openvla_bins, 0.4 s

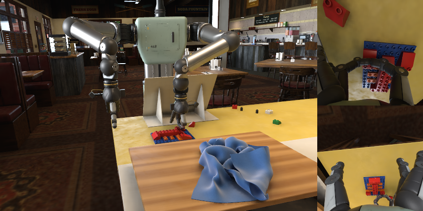R -199 61 1050, 3 96 26, -21 -25 95, 126, tips 0 -76 145, 23 102 129, 0 73 147, -23 102 129. L 112 115 1193, 2 97 25, 23 24 -94, 0, tips 0 8 128, 23 -102 129, 0 -5 129, -23 -98 133. Base. Camera 450, -3 -96 -26

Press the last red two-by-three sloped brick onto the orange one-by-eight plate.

128 128 128 128 128 128 255 128 128 128 128 128 128 128 128 128 128 128 128 128 131 129 128 128 128 0 128 125 127 128 134 133 128 132 126 128 136 135 128 128 128
